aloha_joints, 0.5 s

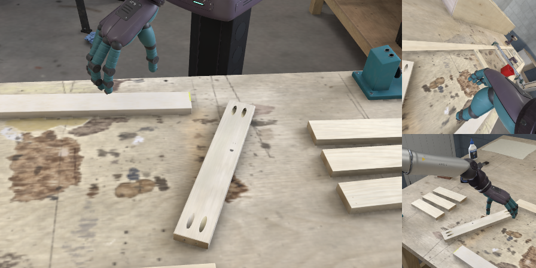R joints -32 33 0 82 -37 43 67, 606 264 1074, -1 0 -100, 98 -20 -1, 87, tips 15 -4 124, 21 97 126, 4 99 125, -12 99 122, -28 100 104. Torso joints 725. Camera 1087 746 1545, -62 -41 -67, -60 80 6
[-0.559, 0.584, 0.001, 1.428, -0.649, 0.747, 1.162, 0.90, 0.015, -0.004, 0.124, 0.021, 0.097, 0.126, 0.004, 0.099, 0.125, -0.012, 0.099, 0.122, -0.028, 0.100, 0.104, 0.725]

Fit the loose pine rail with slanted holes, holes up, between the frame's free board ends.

[-0.903, 0.925, -0.133, 1.057, -0.560, 1.271, 1.858, 0.84, 0.015, -0.003, 0.124, 0.021, 0.096, 0.126, 0.004, 0.096, 0.125, -0.013, 0.097, 0.122, -0.027, 0.097, 0.106, 0.725]
